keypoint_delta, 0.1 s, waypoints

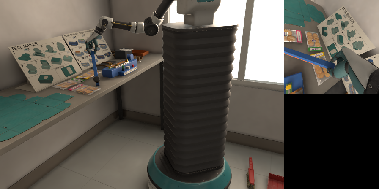R -356 338 1598, 1 100 -1, -97 0 -25, 5, tips 16 33 124, 16 61 125, 7 45 63, -10 43 56, -22 42 51. Base. Camera 1277, -2 38 92, 100 5 0

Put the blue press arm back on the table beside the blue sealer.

R494555528495499495505499498t503532485i506470485m500500500r500499500l501499501 B499500500
